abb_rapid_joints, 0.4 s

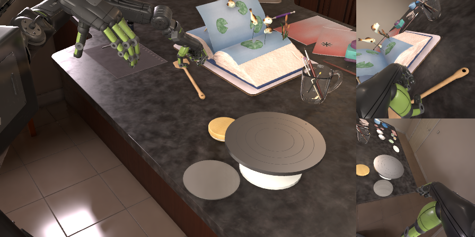R joints 141 20 -87 104 -75 94 -95, 358 -2 414, 0 0 -100, 100 0 0, 96, tips 15 -12 123, 21 106 124, 4 106 125, -13 107 122, -28 104 102. L joints 48 92 -62 83 75 -42 28, 432 635 57, 0 0 -100, -89 -46 0, 15, tips 17 -26 106, 17 -68 108, 6 -43 74, -10 -40 66, -22 -39 59. Torso joints 475. Camera 644 -732 794, -16 81 -57, 98 18 -1
T_ROB_R: MoveAbsJ [140.8,19.9,-86.8,103.7,-75.5,94.5,-95.2], vmax, fine, tool0;
T_ROB_R: g_MoveTo 96.0;
T_ROB_R: Set_thumb [15.0,-11.9,123.1];
T_ROB_R: Set_index [21.1,105.6,124.2];
T_ROB_R: Set_middle [3.9,106.2,125.3];
T_ROB_R: Set_ring [-12.5,106.7,121.6];
T_ROB_R: Set_little [-28.2,104.4,102.2];
T_ROB_L: MoveAbsJ [47.7,91.6,-61.8,83.3,75.5,-42.2,28.4], vmax, fine, tool0;
T_ROB_L: g_MoveTo 15.1;
T_ROB_L: Set_thumb [16.7,-25.7,106.3];
T_ROB_L: Set_index [17.3,-68.4,108.0];
T_ROB_L: Set_middle [5.8,-43.1,74.1];
T_ROB_L: Set_ring [-10.0,-40.1,66.4];
T_ROB_L: Set_little [-21.5,-38.6,59.3];
Set_torso [474.6];

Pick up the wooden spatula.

T_ROB_L: MoveAbsJ [47.1,91.2,-62.2,83.1,75.2,-41.2,28.7], vmax, fine, tool0;
T_ROB_L: g_MoveTo 15.3;
T_ROB_L: Set_thumb [16.7,-25.4,106.6];
T_ROB_L: Set_index [17.2,-68.5,108.0];
T_ROB_L: Set_middle [5.7,-43.5,74.6];
T_ROB_L: Set_ring [-10.0,-40.1,66.6];
T_ROB_L: Set_little [-21.3,-38.6,59.1];
